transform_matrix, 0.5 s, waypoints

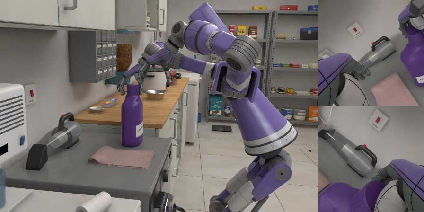R 538 83 247, 0 0 -100, 98 20 0, 66, tips 15 4 124, 21 87 126, 4 83 125, -12 83 122. L 390 269 331, 0 0 -100, -100 0 0, 96, tips 15 12 123, 21 -106 124, 4 -106 125, -13 -107 122. Camera 176 1543 502, 15 -97 -21, -99 -16 2
right matrix: -0.205 0.979 0.004 0.538 0.979 0.205 0.001 0.083 0.000 0.004 -1.000 0.247; gripper: 0.066; thumb: 0.015 0.004 0.124; index: 0.021 0.087 0.126; middle: 0.004 0.083 0.125; ring: -0.012 0.083 0.122
left matrix: 0.000 -1.000 0.000 0.390 -1.000 0.000 0.000 0.269 0.000 0.000 -1.000 0.331; gripper: 0.096; thumb: 0.015 0.012 0.123; index: 0.021 -0.106 0.124; middle: 0.004 -0.106 0.125; ring: -0.013 -0.107 0.122

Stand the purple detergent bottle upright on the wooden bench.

right matrix: -0.204 0.979 0.003 0.538 0.979 0.204 0.001 0.083 0.000 0.003 -1.000 0.247; gripper: 0.059; thumb: 0.015 0.003 0.125; index: 0.021 0.080 0.126; middle: 0.004 0.073 0.125; ring: -0.012 0.074 0.122
